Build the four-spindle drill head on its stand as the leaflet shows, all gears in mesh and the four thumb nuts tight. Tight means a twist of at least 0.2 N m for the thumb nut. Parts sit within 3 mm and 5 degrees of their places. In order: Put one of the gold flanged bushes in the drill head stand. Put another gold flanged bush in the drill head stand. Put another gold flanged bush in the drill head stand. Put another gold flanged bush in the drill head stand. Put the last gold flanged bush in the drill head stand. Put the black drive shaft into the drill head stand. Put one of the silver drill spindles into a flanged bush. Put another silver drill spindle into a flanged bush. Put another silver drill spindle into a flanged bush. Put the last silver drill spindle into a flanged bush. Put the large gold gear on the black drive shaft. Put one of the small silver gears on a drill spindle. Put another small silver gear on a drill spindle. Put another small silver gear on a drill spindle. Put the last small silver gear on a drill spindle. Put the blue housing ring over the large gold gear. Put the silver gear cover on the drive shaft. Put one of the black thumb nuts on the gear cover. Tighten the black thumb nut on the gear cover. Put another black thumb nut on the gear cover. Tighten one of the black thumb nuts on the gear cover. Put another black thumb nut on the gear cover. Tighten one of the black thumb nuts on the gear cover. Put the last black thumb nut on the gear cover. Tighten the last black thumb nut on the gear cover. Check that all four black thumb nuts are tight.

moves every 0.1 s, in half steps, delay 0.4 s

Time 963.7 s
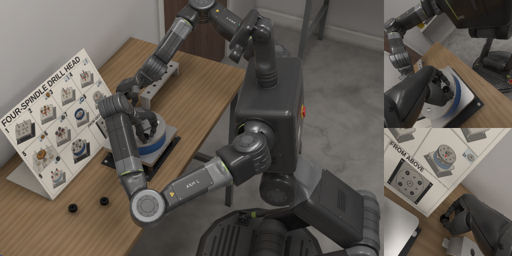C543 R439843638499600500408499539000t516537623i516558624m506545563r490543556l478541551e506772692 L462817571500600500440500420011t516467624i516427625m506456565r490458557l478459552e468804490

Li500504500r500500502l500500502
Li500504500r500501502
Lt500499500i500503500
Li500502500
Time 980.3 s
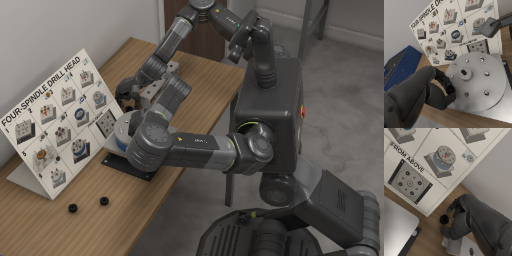C543 R440843638500600500408500539024t515520624i515574626m507543574r490540566l478539559e506772692 L459818574500600499600500508018t518471624i521436625m506440625r490457556l478458551e472754500

L504498502500514500500
L504498502500514500500
L504498502502514499500t496466485i498520492
L504498502500514500500
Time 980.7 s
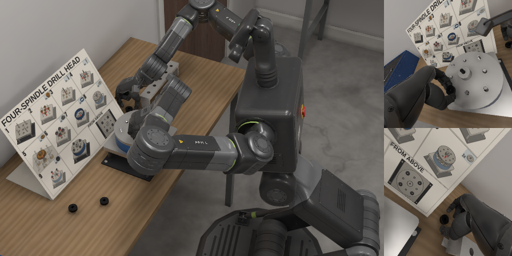C543 R440843638500600500408500539024t515520624i515574626m507543574r490540566l478539559e506771692 L459818574500600499600500500018t518471624i522437625m507440625r490457556l478458551e473755497

L504498502500512500500
L504498502500508500500
L504498502500506500500
L504498502500506500500
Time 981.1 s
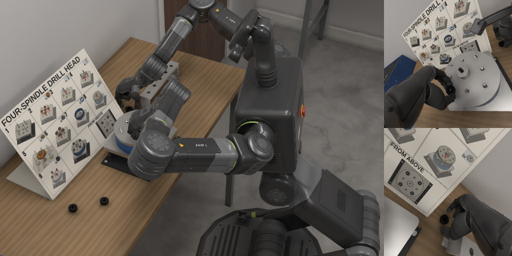C543 R440843638500600500408500539024t515520624i515574626m507543574r490540566l478539559e506771692 L459818574500600500600500490018t517471624i524437625m507440625r490457556l478458551e474756494

L504498502500506500500
L504498502500506500500
hold
L504498502502506499500
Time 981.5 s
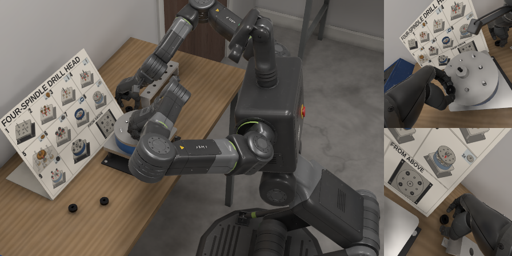C543 R440842638500600500408500539024t515520624i515574626m507543574r490540566l478539559e506771692 L460818574499600499599500486017t516471623i525437625m507439625r490457556l478458551e474757492

hold
L504498502500506500500
L504498502500506500500
L504498502500506500500
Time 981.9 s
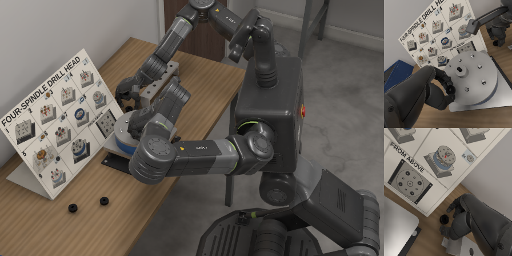C543 R440843638500600500408500539024t515520624i515574626m507543574r490540566l478539559e506771692 L460818574499600499599501483017t516471623i525437625m507439625r490457556l478458551e474757492

L504498502499506498500
L504498502499506498500
L504498502500506500500
L504498502500506500500
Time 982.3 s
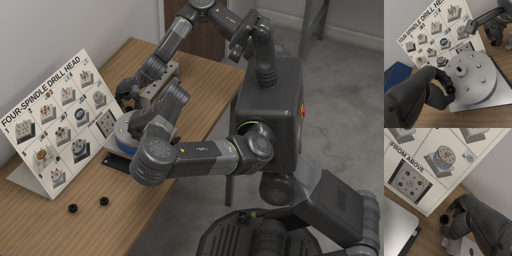C543 R440843638500600500408500539024t515520624i515574626m507543574r490540566l478539559e506771692 L459818574500600500598500480017t516471623i525437625m507440625r490457556l478458551e475758490

L504498502500506500500
hold
L504498502500506500500
hold
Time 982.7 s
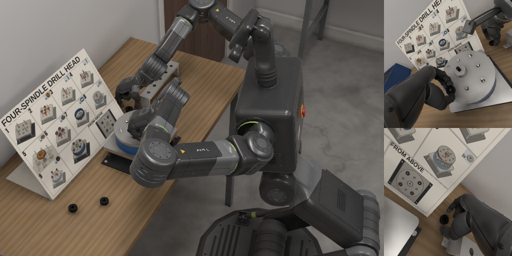C543 R440843638500600500408500539024t515520624i515574626m507543574r490540566l478539559e506771692 L459818574500600499597500477017t516470623i525437625m507440625r490457556l478458551e475759490

L504498502502506499500
L504498502502506499500
L504498502500506500500
L504498502500506500500
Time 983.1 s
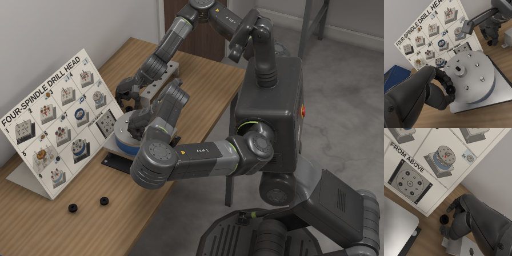C543 R440843638500600500408500539024t515520624i515574626m507543574r490540566l478539559e506771692 L459818574499600499597500474017t516471623i525437625m507440625r490457556l478458551e475759489

L504498502500506500500
hold
hold
hold
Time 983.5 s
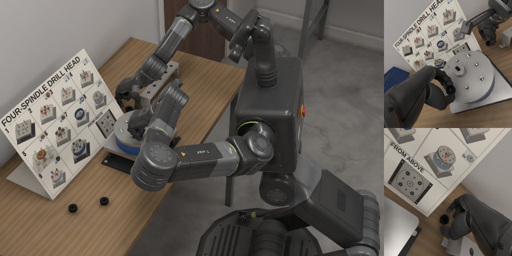C543 R440843638500600500408500539024t515520624i515574626m507543574r490540566l478539559e506771692 L459818574499600500596500472017t516471623i525437625m507440625r490457556l478458551e475760488

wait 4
L504498502499506498500
L504498502499510498500
L504498502500512500500
L504498502500512500500
L504498502500510500500
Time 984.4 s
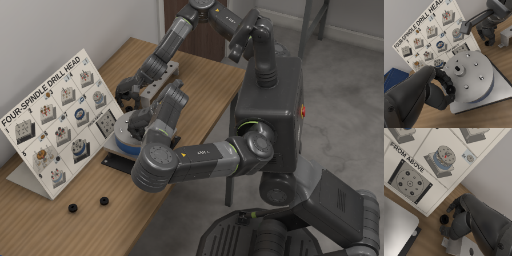C543 R440843638500600500408500539024t515520624i515574626m507543574r490540566l478539559e506771692 L459818574499600500595501470017t516471623i525437625m507440625r490457556l478458551e476760487

L504498502500510500500
hold
hold
Lt509474489i496521492
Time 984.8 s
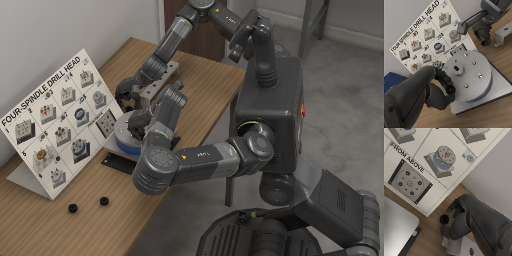C543 R440843638500600500408500539024t515520624i515574626m507543574r490540566l478539559e506771692 L459818574499600499593500464017t516471623i525437625m507440625r490457556l478458551e476761486

L512498505500502497500t515480491i496521492m498516492
L513498502t513486495i496520493
Lt513486494m498517492e501494502
Lt513484493i494521492m498518491
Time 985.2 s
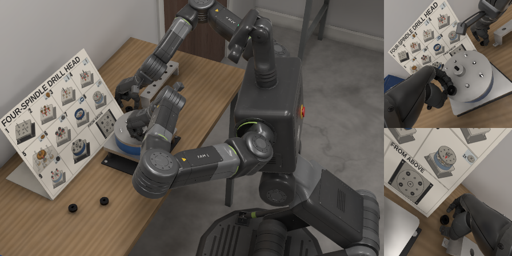C543 R439843638500600500408500539024t515520624i515574626m507543574r490540566l478539559e506771692 L458818574499600500592501461000t504449615i525440625m507443624r490457556l478458551e477762485

Lt513483492i493522491m499519490
L514500501499502498500m501519490
L514500501t514481491i489520492m500520489
Lm499521489
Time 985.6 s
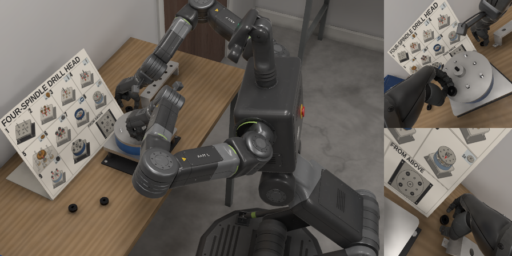C543 R439842638500600500408500539024t515520624i515574626m507543574r490540566l478539559e506771692 L458817574499600500592501461000t505449616i527441625m504444625r490457556l478458551e477761484

Li490522491
Lt515481490i494525489
Lt514482491i496525490m499520489
L513502502t513489496i495520492m499516492l500500499
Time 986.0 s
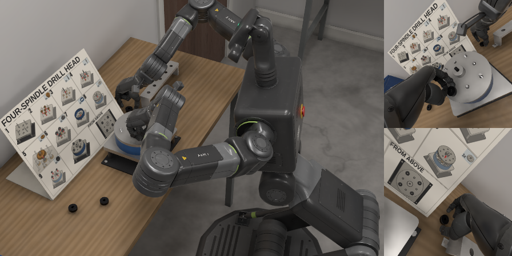C543 R440843638500600500408500539024t515520624i515574626m507543574r490540566l478539559e506771692 L458817574499600500592501461000t504448617i526442626m505444626r490457556l478458551e477761485

L511502504t512496500i495515494m499512494r500499499
L510500502t512500502i497513495m500510495
L510498502t512503503i497511496m500509496
L510496502t512504503m500508496
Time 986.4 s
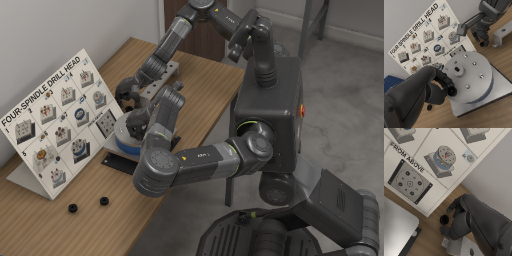C543 R440843638500600500408500539024t515520624i515574626m507543574r490540566l478539559e506771692 L458817574499600500592501461000t504449617i525441627m506445626r490457556l478458551e477761484

L511492501t511506504i498510497m499507497
L513486502t511506504i497509497m499506497r500500501l500500501
L513478502t508506503r500501501
L514474504t508508503i498506498m499502498r500502502
